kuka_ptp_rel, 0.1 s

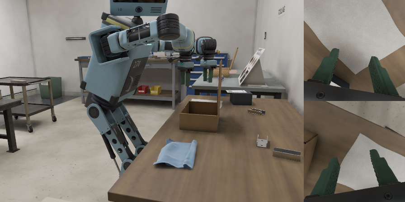R joints 128 20 -107 114 98 -74 55, 393 -41 154, 0 0 -100, -59 81 0, 50. L joints 107 28 -82 97 -95 95 -76, 504 111 153, -1 0 -100, -59 80 0, 50. Torso joints 434. Base. Camera 637 -1416 378, -30 93 -23, 95 30 -1

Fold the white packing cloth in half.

R: PTP_REL {A1 -1.59, A2 -2.63, A3 -0.65, A4 -2.09, A5 -0.70, A6 0.98, A7 4.44}
L: PTP_REL {A1 -1.13, A2 -1.00, A3 -0.88, A4 -3.12, A5 -0.96, A6 -1.47, A7 -5.78}
SET_torso({t1 4.3})
